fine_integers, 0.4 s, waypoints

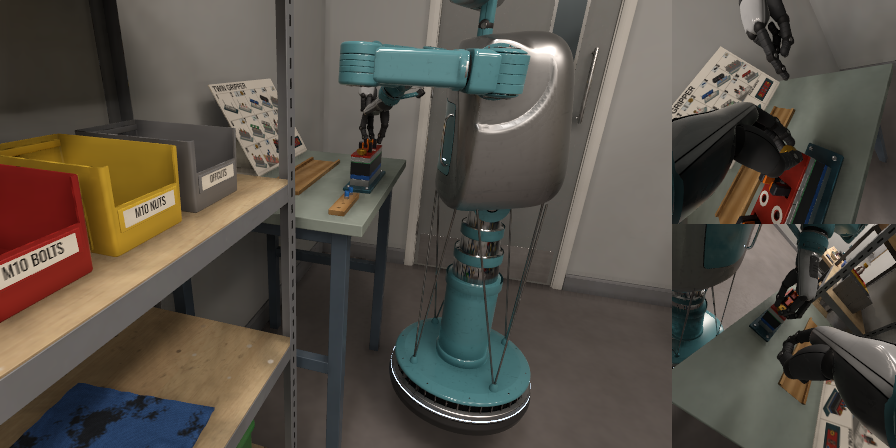R 383 -279 1010, -1 -12 -99, 16 98 -12, 0, tips 32 78 95, 29 110 121, 6 40 64. L 347 -88 967, 1 0 -100, -76 65 0, 13, tips 23 -34 123, 24 -60 125, 6 -65 125. Base. Camera 297 1230 1210, 11 -92 -37, -99 -13 3
38277,-27948,100987,-2550,-31254,1818,0,3249,7783,9455,2868,10990,12135,564,4002,6407,34713,-8785,96679,-13058,28499,-12,1332,2320,-3394,12308,2423,-5967,12455,614,-6484,12532,0,0,0

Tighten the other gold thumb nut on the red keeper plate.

38270,-27894,100971,-2548,-31251,1829,0,3248,7776,9452,2880,10964,12147,565,3943,6464,34969,-8505,96721,-13155,28442,37,2050,2107,-2809,12317,2426,-6470,12435,654,-7011,12494,4,0,0
